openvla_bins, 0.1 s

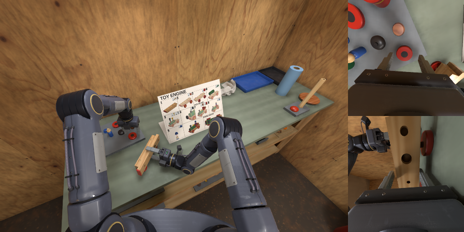R -135 198 793, -94 -23 25, 1 70 71, 66. L -255 97 884, 0 69 72, 100 4 -4, 70. Base. Camera 770, 0 -69 -72

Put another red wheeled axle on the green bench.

127 129 129 127 131 125 152 128 128 128 128 128 128 162 128 128 128
